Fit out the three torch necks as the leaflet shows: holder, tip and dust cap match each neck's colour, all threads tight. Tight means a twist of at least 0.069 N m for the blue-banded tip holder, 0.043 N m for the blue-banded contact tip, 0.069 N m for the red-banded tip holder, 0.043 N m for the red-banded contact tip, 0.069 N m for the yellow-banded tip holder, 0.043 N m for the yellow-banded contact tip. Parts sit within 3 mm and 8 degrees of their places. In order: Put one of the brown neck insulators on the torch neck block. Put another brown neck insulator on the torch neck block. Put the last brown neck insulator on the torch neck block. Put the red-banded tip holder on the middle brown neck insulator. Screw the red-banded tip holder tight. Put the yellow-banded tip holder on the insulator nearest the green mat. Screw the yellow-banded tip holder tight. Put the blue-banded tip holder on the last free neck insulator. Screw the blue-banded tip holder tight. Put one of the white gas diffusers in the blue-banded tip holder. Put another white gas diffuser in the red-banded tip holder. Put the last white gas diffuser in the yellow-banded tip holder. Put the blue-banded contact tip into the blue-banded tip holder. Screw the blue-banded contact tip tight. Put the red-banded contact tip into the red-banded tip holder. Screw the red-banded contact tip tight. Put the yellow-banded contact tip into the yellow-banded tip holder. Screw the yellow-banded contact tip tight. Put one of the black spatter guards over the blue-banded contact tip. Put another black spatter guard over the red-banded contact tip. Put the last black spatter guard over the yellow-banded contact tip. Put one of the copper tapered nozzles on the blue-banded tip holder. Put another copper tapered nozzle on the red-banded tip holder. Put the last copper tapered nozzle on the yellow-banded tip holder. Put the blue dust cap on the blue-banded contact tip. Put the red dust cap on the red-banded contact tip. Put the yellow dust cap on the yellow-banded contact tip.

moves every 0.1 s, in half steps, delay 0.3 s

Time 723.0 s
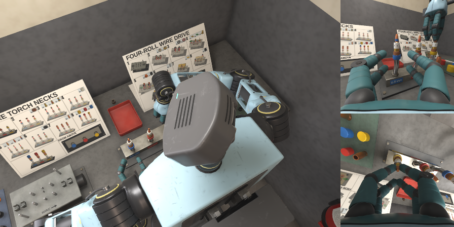C560 R492731376500600500428500431003t518491632i519511631m481505630r481494630e564699392 L458746334490478597599500511042t519529631i519470632m481471631r481529631e412705265

Rt501509496i500485493m500489494r500511494
Rt500504499i500494498m500496498r500504498
Rt500499500i500501500m500501500r500499500
Rt500497500i500503500m500503500r500497500
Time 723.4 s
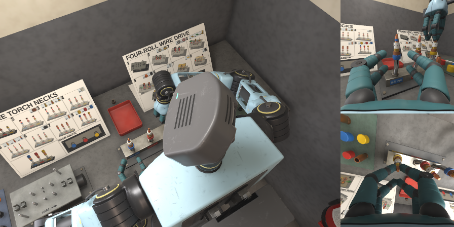C560 R492730376500600500427500431003t518491632i519511631m481505630r481494630e564699392 L458746334490478597599500511042t519529631i519470632m481471631r481529631e412705265

Rt500495500i500505500m500505500r500495500
Rt500491499i500509499m500510500r500492500
Rt500493499i500505499
Rt500497500i500501500
Rr500497500
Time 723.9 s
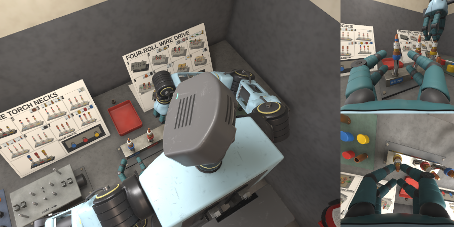C560 R492731376500600500428500431011t518487632i519515631m481508631r481490630e564699392 L458746334490478597599500511042t519529631i519470632m481471631r481529631e412705265

hold
Rm500501500
hold
Rt501500499
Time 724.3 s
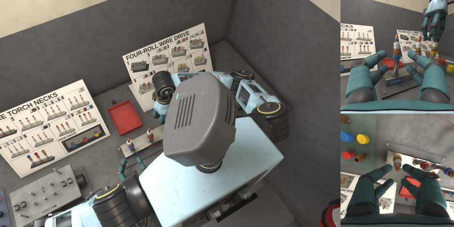C560 R492731376500600500428500431018t519483631i519517631m481517631r481483631e564699392 L458746334490478597599500511042t519529631i519470632m481471631r481529631e412705265

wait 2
R501500497500482500500e500480511
R498500495500462500500e501458522
R494500492500432500500e499430533
R493500488500408500500e496432530
R494500485500392500500e492448521
R496498482500386500500
